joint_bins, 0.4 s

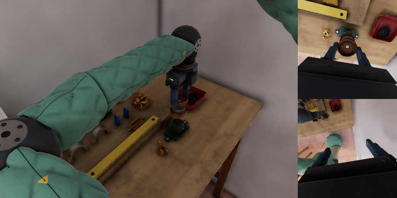R joints 127 -19 69 95 48 115 88, 503 -542 680, 0 0 -100, 0 -100 0, 110. L joints 98 4 -93 94 -83 87 -92, 659 -258 169, 0 0 -100, -2 -100 0, 57. Torso joints 586. Camera 352 269 668, 50 -59 -64, -77 -64 -2

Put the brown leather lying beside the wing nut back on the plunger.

128 128 128 128 128 128 128 255 127 128 127 128 127 127 128 109 128
